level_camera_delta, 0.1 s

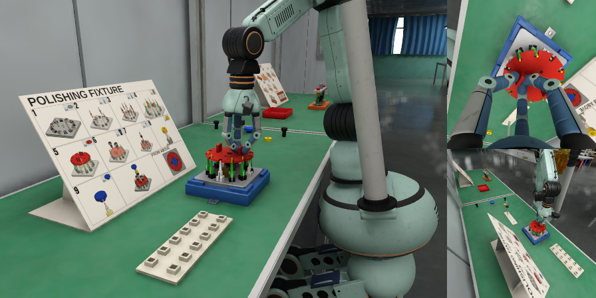R 40 233 791, -2 100 0, -92 -2 39, 3, tips 0 -12 147, 4 6 144, -7 6 145. Base. Camera 347, 0 29 96, 100 0 0

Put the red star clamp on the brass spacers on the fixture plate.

R499507501499501499498t500517490i487486488m515489489 B500500500
